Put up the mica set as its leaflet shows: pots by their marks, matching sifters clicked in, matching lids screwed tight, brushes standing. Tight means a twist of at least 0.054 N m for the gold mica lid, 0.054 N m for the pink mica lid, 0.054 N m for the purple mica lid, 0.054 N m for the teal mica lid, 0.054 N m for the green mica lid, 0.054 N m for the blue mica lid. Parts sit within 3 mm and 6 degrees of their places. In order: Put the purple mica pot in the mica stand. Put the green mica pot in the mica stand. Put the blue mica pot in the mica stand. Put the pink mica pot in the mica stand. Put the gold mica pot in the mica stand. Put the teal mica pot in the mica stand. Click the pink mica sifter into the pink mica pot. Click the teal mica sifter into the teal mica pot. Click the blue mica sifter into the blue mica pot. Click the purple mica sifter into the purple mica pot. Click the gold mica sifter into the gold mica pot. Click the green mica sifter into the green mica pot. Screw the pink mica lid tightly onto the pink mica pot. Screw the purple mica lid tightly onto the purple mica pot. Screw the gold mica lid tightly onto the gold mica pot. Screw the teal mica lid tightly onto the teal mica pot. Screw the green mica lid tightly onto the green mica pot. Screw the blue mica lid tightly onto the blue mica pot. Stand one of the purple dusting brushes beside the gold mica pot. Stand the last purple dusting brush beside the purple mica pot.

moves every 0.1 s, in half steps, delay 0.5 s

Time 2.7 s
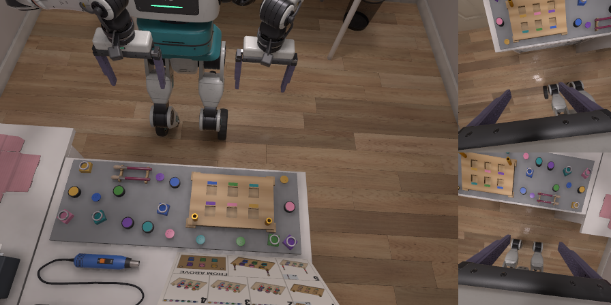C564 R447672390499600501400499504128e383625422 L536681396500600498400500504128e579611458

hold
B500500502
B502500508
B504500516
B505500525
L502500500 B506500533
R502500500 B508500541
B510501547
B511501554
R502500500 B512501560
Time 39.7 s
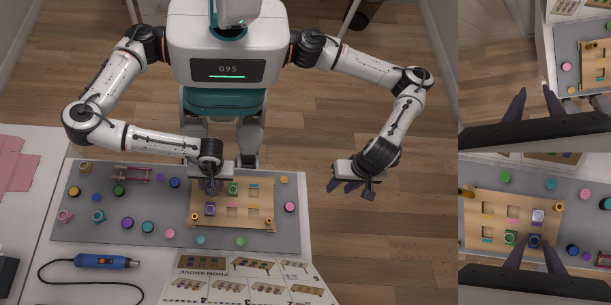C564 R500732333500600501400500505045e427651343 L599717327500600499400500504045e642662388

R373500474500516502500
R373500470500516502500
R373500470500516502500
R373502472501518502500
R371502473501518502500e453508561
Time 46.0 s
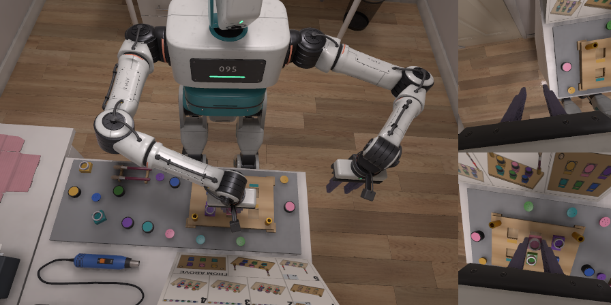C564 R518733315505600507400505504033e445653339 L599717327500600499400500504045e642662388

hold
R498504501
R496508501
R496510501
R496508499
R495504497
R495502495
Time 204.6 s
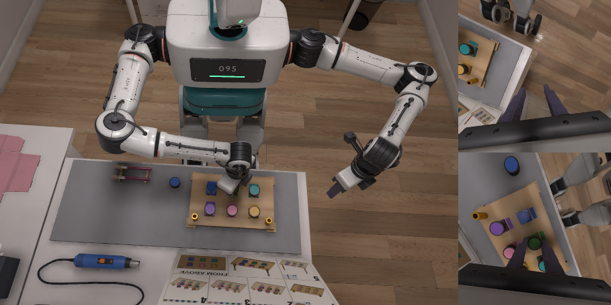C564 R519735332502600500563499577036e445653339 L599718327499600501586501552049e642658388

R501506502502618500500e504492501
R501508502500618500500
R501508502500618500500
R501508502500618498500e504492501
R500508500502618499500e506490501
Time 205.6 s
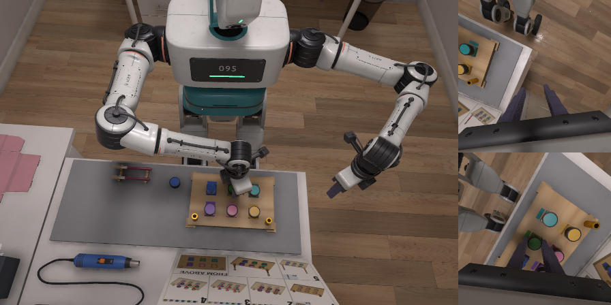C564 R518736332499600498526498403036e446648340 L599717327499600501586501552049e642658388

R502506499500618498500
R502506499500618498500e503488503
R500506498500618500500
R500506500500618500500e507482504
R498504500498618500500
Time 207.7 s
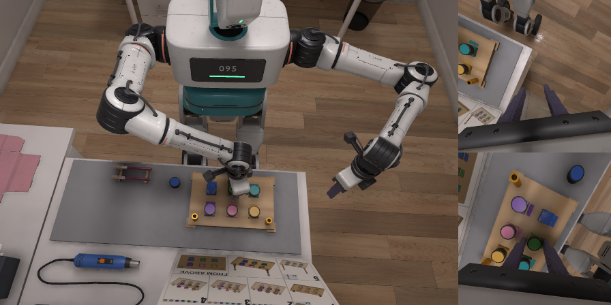C564 R519737333501600501469499595046e452636343 L599718326499600501586501552049e642658388

R500498498500396500500
R499498498500396500500
R498500500500396500500e495512497
R500502500500394500500
R502502500500394500500
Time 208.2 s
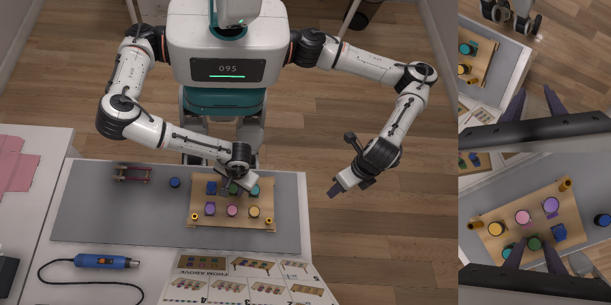C564 R519737333500600502412499547046e450640341 L599718326499600501586501552049e642658388

R500500500500396500500e499512498
R500500500500396500500
R500498500498400500488
R500500500498416500500e496506499
R500500500500438500500
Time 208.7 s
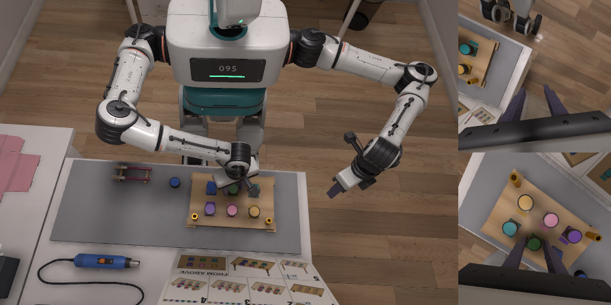C564 R518737333499600501412499452046e448644340 L599718326499600501586501552049e642658388

R502500500500466500500
R502500500500494500500
R500500502500524500500
R500500502500552500496
R500500502500582500500e508488502
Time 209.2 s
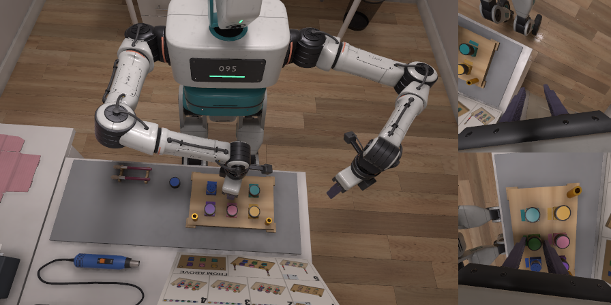C564 R518736332499600499481499402038e446647340 L599718326499600501586501552049e642658388

R501500502500604500500
R500500500500612500500e505484503
R500502500502614500500
R502502500502616499500e505486503
R502502500500616498500
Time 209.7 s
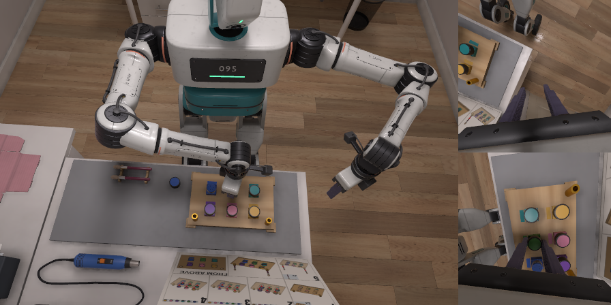C564 R518736332499600499455499411037e447646340 L599718326499600501586501552049e642658388

R500502500500614500500
R500502500500614500500e509484504
R500502500500616500500
R500502500500612498500e507480506
R500502500500600498500
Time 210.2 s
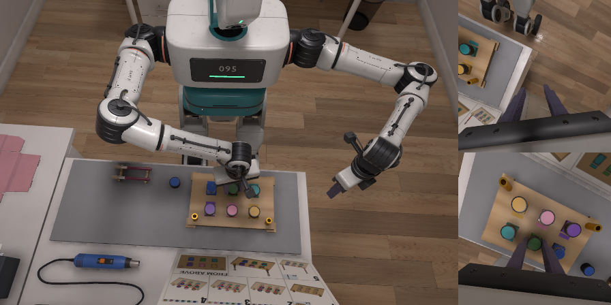C564 R518737333499600501401499487037e448643341 L599718326499600501586501552049e642658388

R500502500500584500500
R500502500500562500500
R498502500500544500507
R498500500500524500500
R498500500500510500506
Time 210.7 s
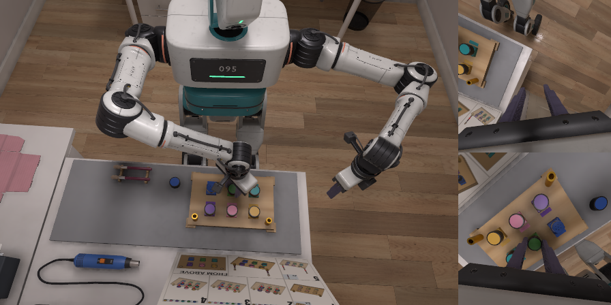C564 R519737333501600501447499585037e451637342 L599717326499600501586501552049e642658388

hold
hold
hold
hold
R498500500500504502514
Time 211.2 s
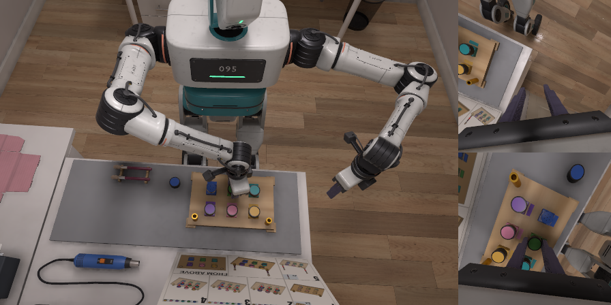C564 R519737332502600501477499597037e451636343 L599718326499600501586501552049e642658388

R498500500500504502513
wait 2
R502494500
R502482500
R498470500500496500503e492480506
R496462499500492500500e488478507
R487470501500476500500e478486505
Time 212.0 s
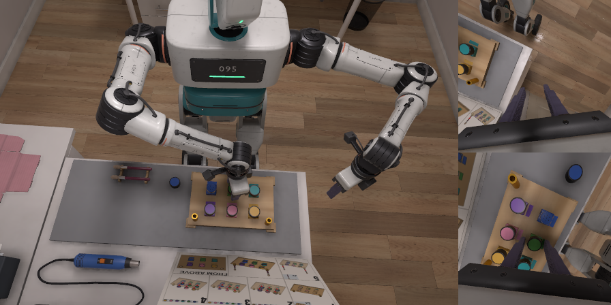C564 R519737332501600501479499598050e452636343 L599718326499600501586501552049e642658388

R470488505500452500500e465498502
R455498508500430500500e451506501
R444502509502412500500e440508502
R440502510502400500500
R438502512500396502500
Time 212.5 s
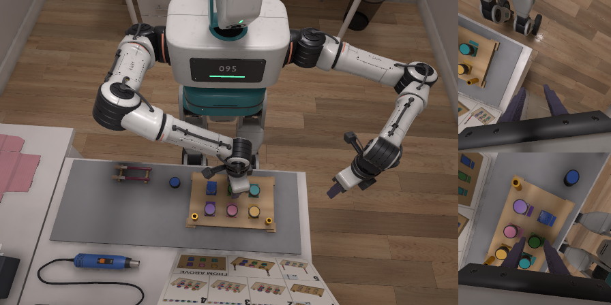C564 R518731332501600501476500597052e450633344 L599718326499600501586501552049e642658388

R436500511500396502500
R436500511501396502500e435510515
R436500511502398500500e438508520
R433498513500398500500e434508526
R433498513500396502500e434512528
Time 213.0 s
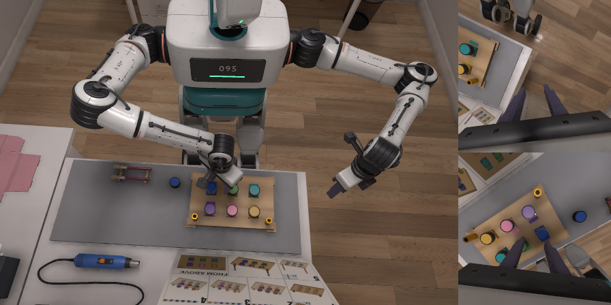C564 R504730335500600501414500552052e432635345 L599718326499600501586501552049e642658388

R434500509500396502500e442514529
R438504508500398502500e443514532
R440504509500402502500e445514534
R449514508500418502500e454518528
R461532507501444502500e472520516
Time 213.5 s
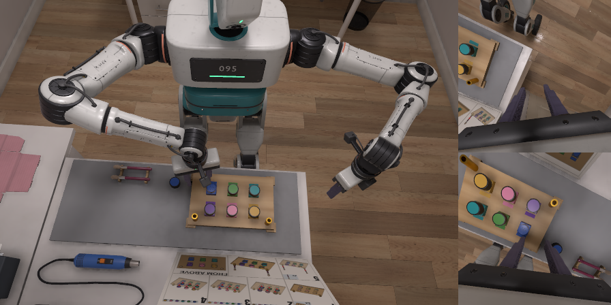C564 R488729338500600501406500467052e417637350 L599718326499600501586501552049e642658388

R476544505501468502500
R492542500500486500500
R499530498
R498514500500500500500
R500502500
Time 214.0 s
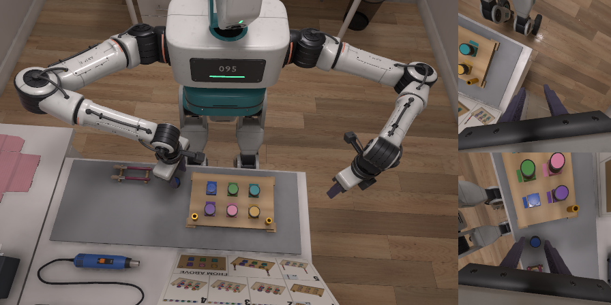C564 R470732340499600499472499404052e400643359 L599717326499600501586501552049e642658388

hold
hold
hold
R500502498
R500506498
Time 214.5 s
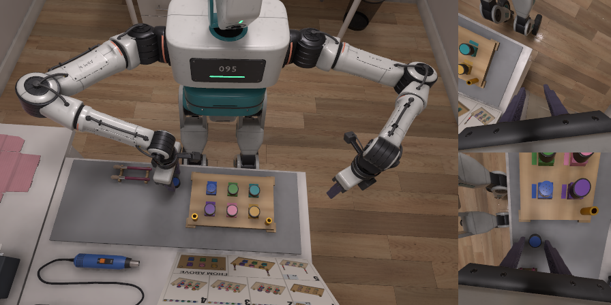C564 R468740340499600499482499402052e400646358 L599718326499600501586501552049e642658388

R502514499
R502520499
R500518498
R500512498500500500476
hold
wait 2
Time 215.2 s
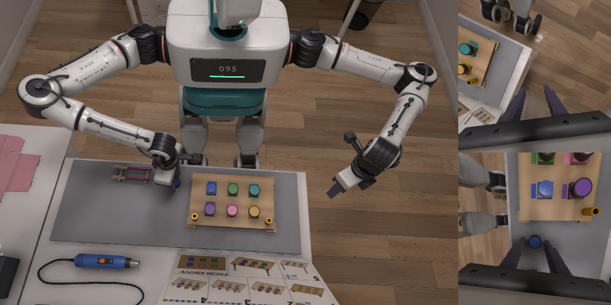C564 R468742340499600499482499402052e401647358 L599718326499600501586501552049e642658388

hold
hold
R500488500
R502474499500496500490
R507450497500484500500
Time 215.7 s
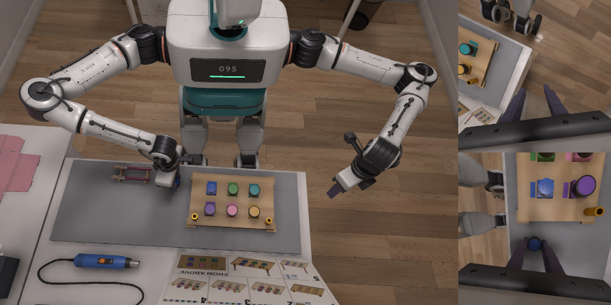C564 R468744340499600499482499402036e401649357 L599718326499600501586501552049e642658388

R511434496500468500500e503464507
R522444495500440500500e517468496
R530468497500416502500e524484485
R534486496500404502500e527496480
R534496496500400500500e530504478
R536500494500398498500e530506478
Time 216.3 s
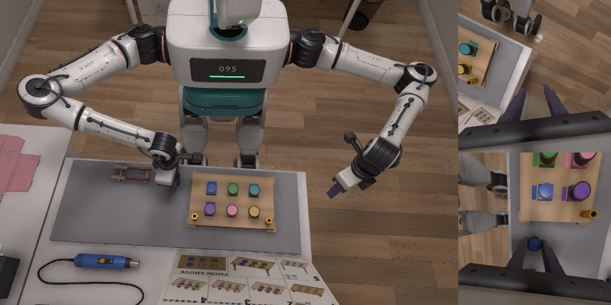C564 R469738339499600499487499401036e401646358 L599718326499600501586501552049e642658388

R537500492500396500500e530506478
R537500490500396500500e532506479
R535500490500398500500e531506481
R537498490500398498500e529508482
R539500491500396498500e529512482
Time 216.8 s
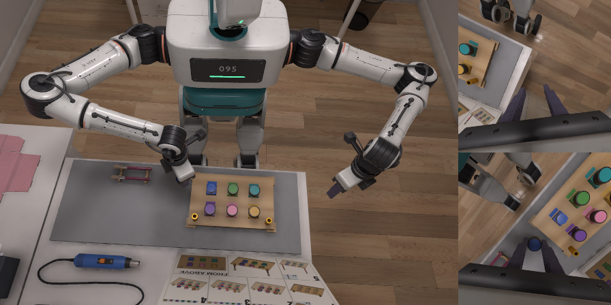C564 R477729338499600498559499419036e407642354 L599718326499600501586501552049e642658388

R540500489498396500500e531510483
R538502488498396500500e535508484
R537500490500400500500e532508485
R535500492500408500500e532508487
R526500494500430500500
